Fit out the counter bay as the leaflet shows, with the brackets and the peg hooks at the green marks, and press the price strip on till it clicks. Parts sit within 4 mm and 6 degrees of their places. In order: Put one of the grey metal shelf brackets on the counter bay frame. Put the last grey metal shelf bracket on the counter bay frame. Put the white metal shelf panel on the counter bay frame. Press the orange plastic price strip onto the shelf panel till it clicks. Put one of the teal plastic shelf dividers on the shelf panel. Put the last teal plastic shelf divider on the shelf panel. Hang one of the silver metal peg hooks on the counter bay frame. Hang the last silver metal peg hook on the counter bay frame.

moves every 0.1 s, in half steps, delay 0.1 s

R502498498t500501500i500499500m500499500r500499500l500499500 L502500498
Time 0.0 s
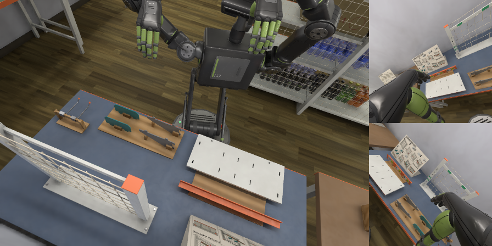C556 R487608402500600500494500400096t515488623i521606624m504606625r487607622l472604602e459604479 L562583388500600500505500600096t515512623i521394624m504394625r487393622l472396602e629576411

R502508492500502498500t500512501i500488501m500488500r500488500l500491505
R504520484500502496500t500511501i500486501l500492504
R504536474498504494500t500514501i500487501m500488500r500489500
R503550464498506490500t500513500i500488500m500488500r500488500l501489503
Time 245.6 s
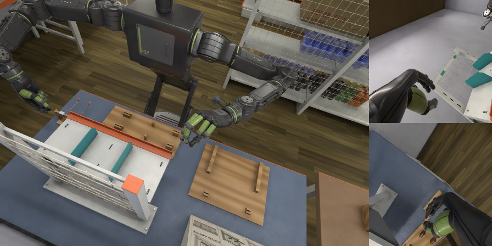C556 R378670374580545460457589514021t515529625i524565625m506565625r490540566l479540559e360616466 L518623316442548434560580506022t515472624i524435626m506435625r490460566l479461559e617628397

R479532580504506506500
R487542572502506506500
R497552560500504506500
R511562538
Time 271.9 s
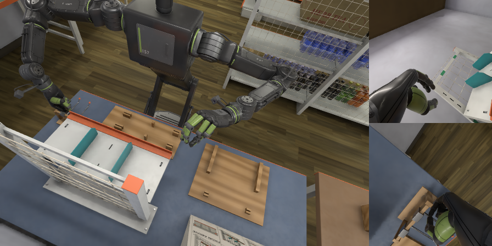C556 R388698388581550469453587517000t518537607i519553608m506543570r490540561l479539556e360619468 L518623316442548434560580506022t515472624i524435626m506435625r490460566l479461559e617627397

Rm500500497r500500497l500500498
hold
R502496500m500500497r500501497l500501498
R500494500
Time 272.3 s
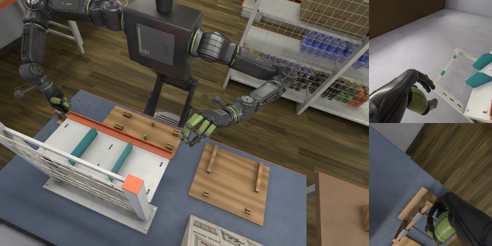C556 R388698387581550469453587517000t518538607i519553608m507544566r490540558l479540553e360619468 L518623316442548434560580506022t515472624i524435626m506435625r490460566l479461559e617627397

R500494500m500500497l500501498
R498494500
R498492502m500501498r499501499l500501499
hold
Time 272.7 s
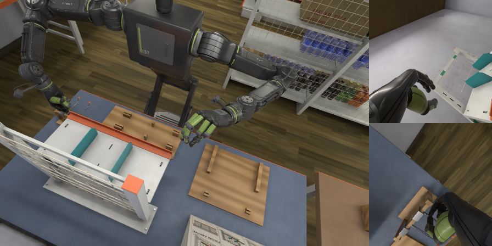C556 R388697388581550469453587517000t518538606i519553609m507544564r490541557l479541552e360619468 L518623316442548434560580506022t515472624i524435626m506435625r490460566l479461559e617627397

hold
Rm500501500r500502499
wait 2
R500496500
R500494500
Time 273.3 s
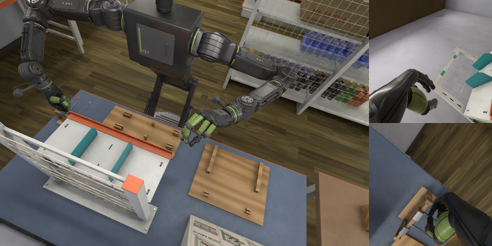C556 R387697388581550469453587517000t518538606i519553608m507545563r490543556l478541551e360619468 L518623316442548434560580506022t515472624i524435626m506435625r490460566l479461559e617627397

R500494500
R502494500
R502494500
R500494500
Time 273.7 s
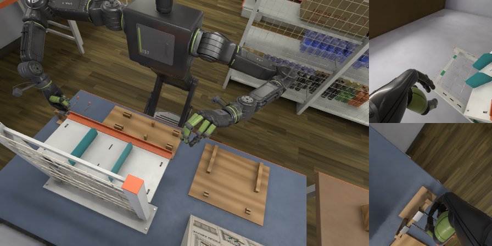C556 R388696388581550469453587517000t518538606i519553608m507545563r490543556l478541551e361619469 L518623316442548434560580506022t515472624i524435626m506435625r490460566l479461559e617627397

hold
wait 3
R500496500
R500494500
R500492500
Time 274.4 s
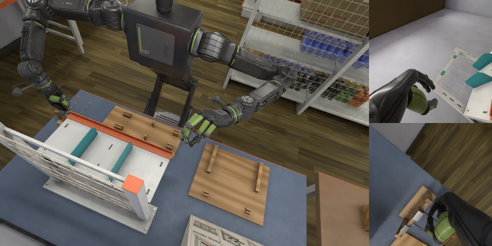C556 R387695388581550469453587517000t518538606i519553609m507545563r490543556l478541551e361619469 L518623316442548434560580506022t515472624i524435626m506435625r490460566l479461559e617627397

R502492500
R502492500
R500492500
R500490500
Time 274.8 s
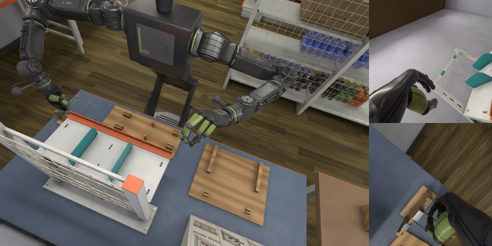C556 R388694388581550469453587517000t518538606i519553609m507545563r490543556l478541551e361618469 L518623316442548434560580506022t515472624i524435626m506435625r490460566l479461559e617627397

R500486500
R500482500t500504498i501494496
R500480500
R500486500
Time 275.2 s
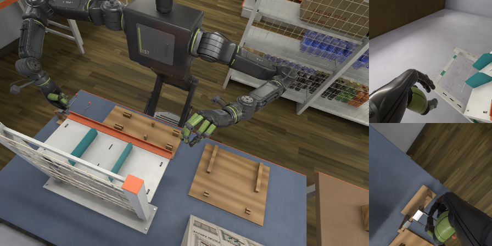C556 R388692388581550469453587517000t518538606i519553608m507545563r490543556l478541551e361618470 L518623316442548434560580506022t515472624i524435626m506435625r490460566l479461559e617627397

hold
hold
hold
hold
hold
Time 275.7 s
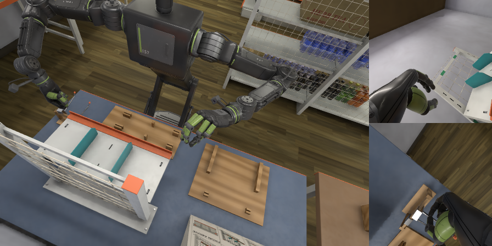C556 R388690388581550469453587517000t517538606i519552608m507545563r490543556l478541551e361618471 L518623316442548434560580506022t515472624i524435626m506435625r490460566l479461559e617627397

hold
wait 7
R500496502
R500492502
R500490502
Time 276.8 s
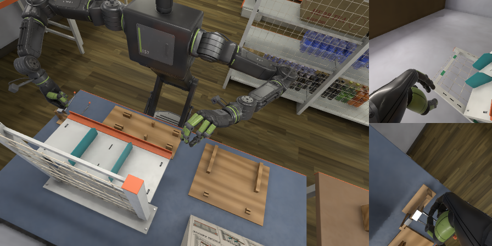C556 R388690388581550469453587517000t518538606i519552608m507545563r490543556l478541551e361618471 L518623316442548434560580506022t515472624i524435626m506435625r490460566l479461559e617627397

R502488504
R502486504496504502500
R502486504494506506500
R502486504494506508500
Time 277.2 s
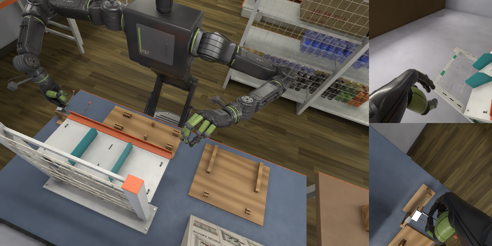C556 R387688388580550466453586516000t517538606i519552608m507545563r490543556l478541551e361617474 L518623316442548434560580506022t515472624i524435626m506435625r490460566l479461559e617627397

R502486502494506510500
R500488500494508510500
R500490502494506508500
R500494502496504504500
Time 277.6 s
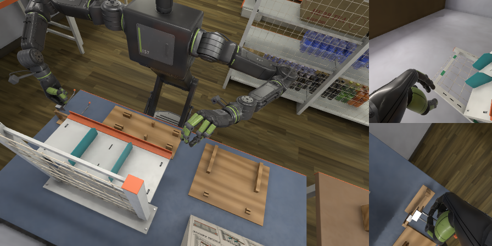C556 R387685388574554460447584515000t517538606i519552608m507545563r490543556l478541551e362617478 L518623316442548434560580506022t515472624i524435626m506435625r490460566l479461559e617628397

hold
hold
hold
R502494500 L500494500
R502480500e500482500 L500480502e500488500
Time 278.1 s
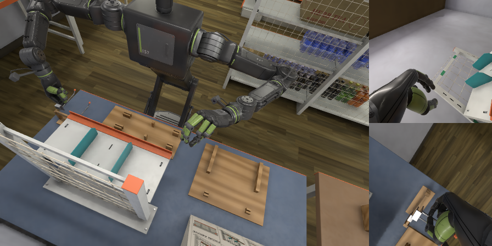C556 R387685388573554459447583515000t517538606i519552608m507545563r490543556l478541551e362617478 L518623316442548434559580506022t515472624i524435626m506435625r490460566l479461559e617627397

R500464502e500464502 L502464502e500472502
R500452500e500456502 L502452502e500456502
R500450500e500458502 L500450500e500452500
R500454502e500456500 L500454500e500456500
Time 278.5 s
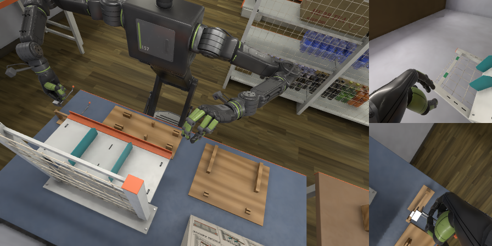C556 R388677388573554459447583515000t517538606i519552608m507545563r490543556l478541551e362609479 L518615316442548434560580506022t515472624i524435626m506435625r490460566l479461559e617619397

R500466502e500456498 L500464500e500466502
R500482500e500474498 L502482502e498484502
Le500496502
R502498502
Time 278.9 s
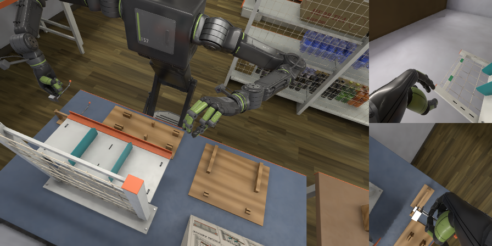C556 R387671388573554459447583515000t517538606i519552608m507545563r490543556l478541551e362603478 L518609316442548434560580506022t515472624i524435626m506435625r490460566l479461559e617614397

hold
hold
R502486500
R502474498500500502500
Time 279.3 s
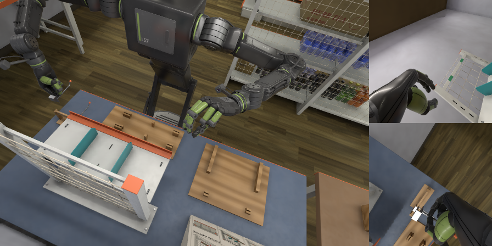C556 R388671388573554459447583515000t517538606i519552608m507545563r490543556l478541551e362603478 L518609316442548434560580506022t515472624i524435626m506435625r490460566l479461559e617614397

R504462494500502502500
R508452494
R508444496500502502500
R510442496500502502500
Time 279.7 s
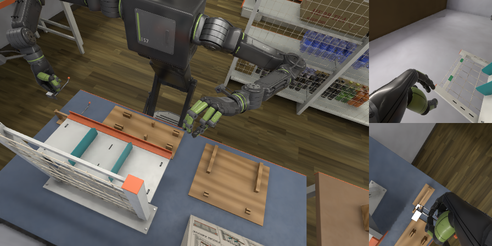C556 R388663387572555458446583515000t517538606i519552608m507545563r490543556l478541551e362602479 L518609316442548434560580506022t515472624i524435626m506435625r490460566l479461559e617614397

R510440496
R510438496500502502500
R510438496
R512438492502502500500
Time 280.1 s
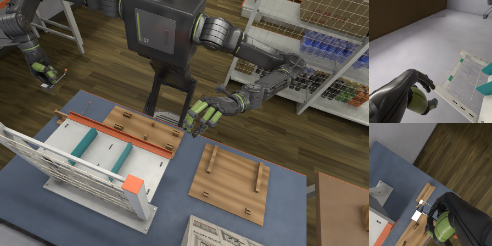C556 R390651386571556457445582517000t517538606i519552608m507545563r490543556l478541551e362601479 L518609316442548434560580506022t515472624i524435626m506435625r490460566l479461559e617614397

R518448482502502500500
R526458472
R533464462e495476454
R537468459e493476448
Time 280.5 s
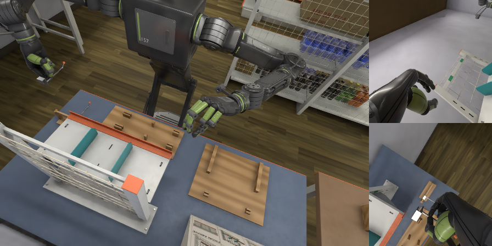C556 R394640382570557457445581518000t517538606i519552608m507545563r490543556l478541551e361599473 L518609316442548434560580506022t515472624i524435626m506435625r490460566l479461559e617614397

R537466459e495482448
R537470463e499480446
R537470461498500500500e501480446
R537472459
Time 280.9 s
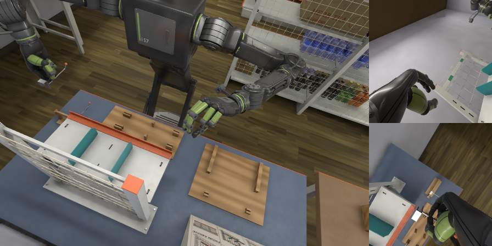C556 R402633373570557457445581518000t517538606i519552608m507545563r490543556l478541551e360594461 L518609316442548434560580506022t515472624i524435626m506435625r490460566l479461559e617614397

R539472459 L500498502
R539470459
R539468461
R537468461
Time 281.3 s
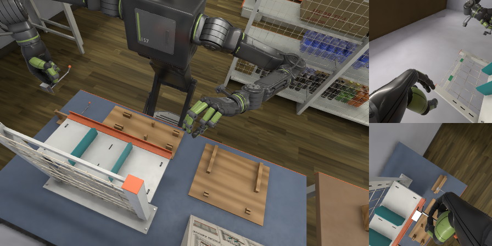C556 R410627363570557457445581518000t517538606i519552608m507545563r490543556l478541551e361590449 L518609316442548434560580506022t515472624i524435626m506435625r490460566l479461559e617614397

R537472461
R537474459
R533472458
R531470460e523474452
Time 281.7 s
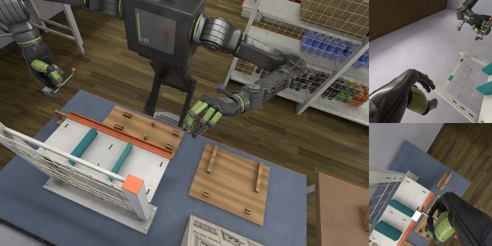C556 R418621354570557457445581518000t517538606i519552608m507545563r490543556l478541551e365586436 L518609316442548434560580506022t515472624i524435626m506435625r490460566l479461559e617614397

R533472460
R537476463
R541484465
R545488465
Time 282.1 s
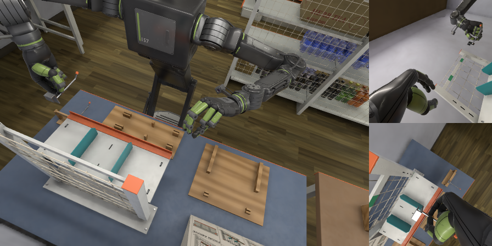C556 R427615343570557457445581518000t517538606i519552608m507545563r490543556l478541551e371580423 L518609316442548434559580506022t515472624i524435626m506435625r490460566l479461559e617614397

R545494465
R545496465
R543496463
R543494461e539486457
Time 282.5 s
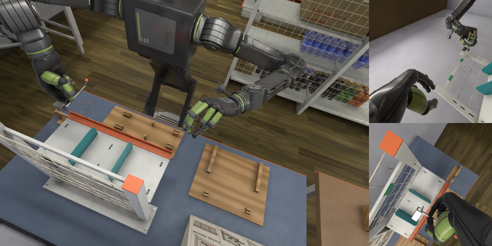C556 R437614335570557457445581518000t517538606i519552608m507545563r490543556l478541551e379578413 L518609316442548434559580506022t515472624i524435626m506435625r490460566l479461559e617614397

R545494463
R545496465
R544498467
R544496467
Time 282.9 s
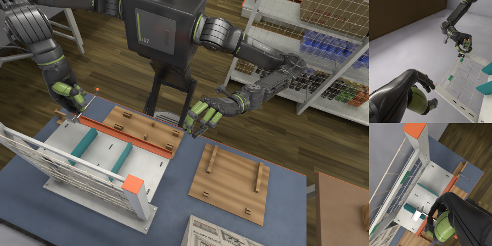C556 R446614327570557457445581518000t517538606i519552608m507545563r490543556l478541551e385577406 L518609316442548434559580506022t515472624i524435626m506435625r490460566l479461559e617614397

R543494465
R543492463
R545492463
R545494463
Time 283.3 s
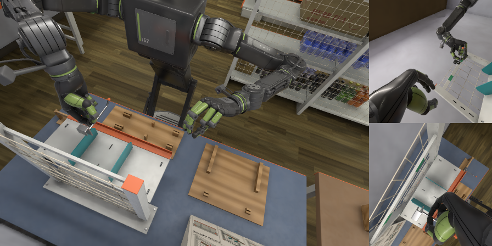C556 R457613317570557457445581518000t517538606i519552608m507545563r490543556l478541551e398576395 L518609316442548434559580506022t515472624i524435626m506435625r490460566l479461559e617614397

R539496461
R533496456
R525496456
R517498458
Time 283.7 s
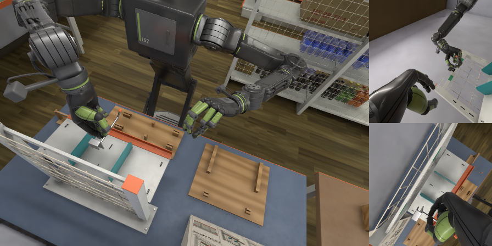C556 R465613307570557457445581518000t517538606i519552608m507545563r490543556l478541551e411577388 L518609316442548434559580506022t515472624i524435626m506435625r490460566l479461559e617614397

R513498466
R508498478
R504496490
hold
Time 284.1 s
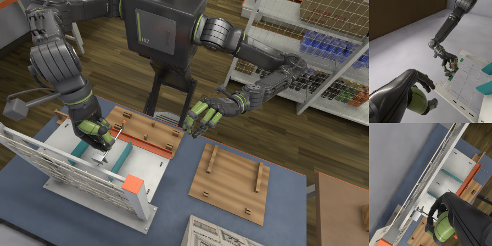C556 R468613300570557457445581518000t517538606i519552608m507545563r490543556l478541551e418578385 L518609315442548434559580506022t515472624i524435626m506435625r490460566l479461559e617614397

hold
hold
R498498504
hold
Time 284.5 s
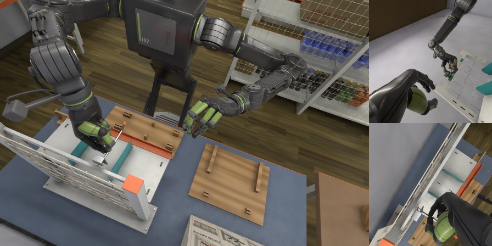C556 R468613299570557456445581518000t517538606i519552608m507545563r490543556l478541551e419579385 L518609316442548434559580506022t515472624i524435626m506435625r490460566l479461559e617614397

R498498506
hold
hold
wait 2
R498498504
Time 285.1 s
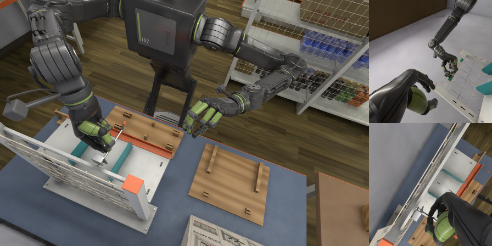C556 R468613300570557456445581518000t517538606i519552608m507545563r490543556l478541551e419579385 L518609316442548434559580506022t515472624i524435626m506435625r490460566l479461559e617614397

R498498502
R496500500
R496500500
R496502500500502498500
R496502498
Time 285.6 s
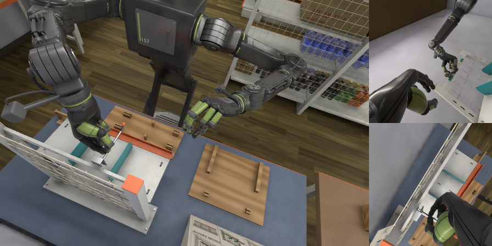C556 R468613299570557456445582518000t517538606i519552608m507545563r490543556l478541551e419579385 L518609316442548434559580506022t515472624i524435626m506435625r490460566l479461559e617614397

R496502498
R498502500498500500500
R496502500
R496500500498500498500
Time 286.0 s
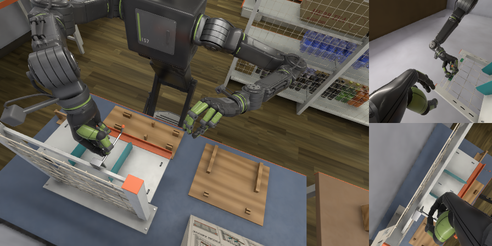C556 R467614298570556456446582518000t517538606i519552608m507545563r490543556l478541551e419580385 L518609316442548434559580506022t515472624i524435626m506435625r490460566l479461559e617614397

R496498500
R498498502
hold
hold
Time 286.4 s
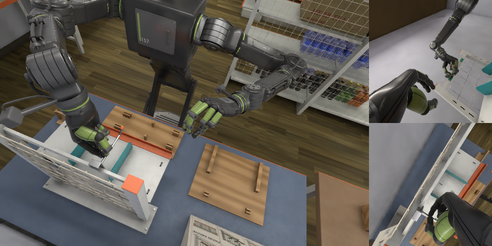C556 R467615297570555455446583517000t517538606i519552608m507545563r490543556l478541551e419580385 L518609316442548434559580506022t515472624i524435626m506435625r490460566l479461559e617614397

hold
R498498504
hold
R498498502
R498498502
R498498502
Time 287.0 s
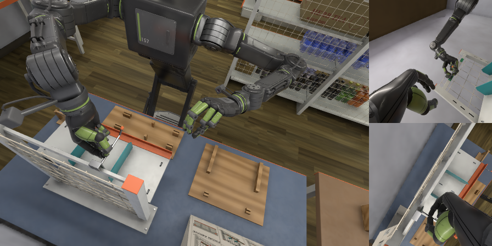C556 R467615297570555455446583517000t517538606i519552608m507545563r490543556l478541551e420580385 L518609316442548434559580506022t515472624i524435626m506435625r490460566l479461559e617614397

R498498502
R500498502
hold
hold
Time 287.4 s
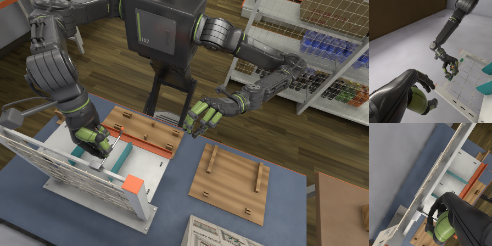C556 R467615297570555455446583517000t517538606i519552608m507545563r490543556l478541551e420581384 L518609316442548434559580506022t515472624i524435626m506435625r490460566l479461559e617614397

hold
R498498504
R498500504
R498502504e506496498
R498504504
R496502504
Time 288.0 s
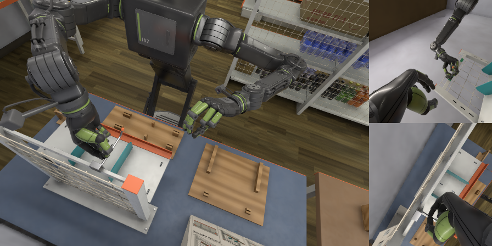C556 R467616297570555455446583517000t517538606i519552608m507545563r490543556l478541551e420580385 L518609316442548434559580506022t515472624i524435626m506435625r490460566l479461559e617614397

R498504504
R498504504
R498504504
R498502504t499503499i501494496
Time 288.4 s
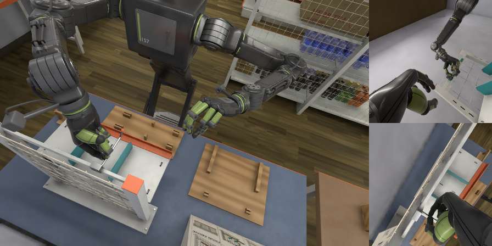C556 R467617297570555455446583517000t517538606i519552608m507545563r490543556l478541551e419581385 L518609316442548434559580506022t515472624i524435626m506435625r490460566l479461559e617614397

R498504504
hold
hold
hold
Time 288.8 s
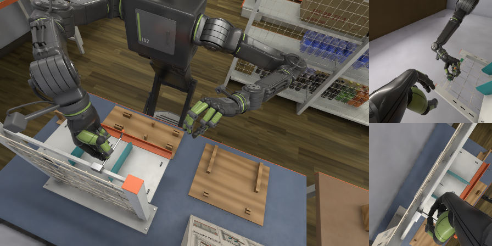C556 R467618297570555455446583517000t517538607i519552608m507545563r490543556l478541551e419581385 L518609316442548434559580506022t515472624i524435626m506435625r490460566l479461559e617614397

R498500504
R498502504
R500504504
R500504504
R500504504
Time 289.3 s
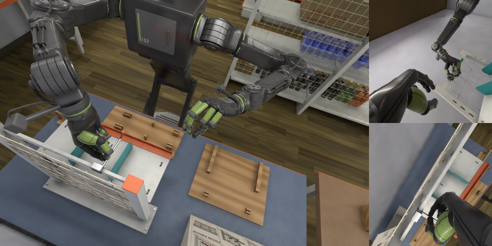C556 R467618297570555455446583517000t517538607i519552608m507545563r490543556l478541551e419582385 L518609316442548434559580506022t515472624i524435626m506435625r490460566l479461559e617614397

R498502504
R498502504
hold
R500500504
